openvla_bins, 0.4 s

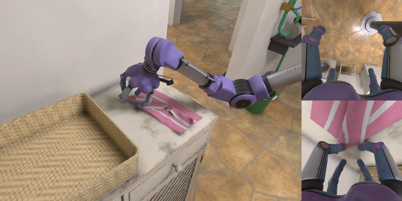R -83 -19 926, -43 54 73, -62 40 -67, 60, tips 0 -40 179, 40 0 179, 0 40 179, -40 0 179. L 521 267 220, -4 77 64, -22 -63 74, 195, tips 0 110 179, 110 0 179, 0 -110 179, -110 0 179. Camera 1632, 4 -77 -64

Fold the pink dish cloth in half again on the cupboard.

128 135 133 142 128 130 78 128 128 128 128 128 128 128 128 128 128 128 128 128 128 128 128 128 128 255 128 128 128 128 128 128 128 128 128 128 128 128
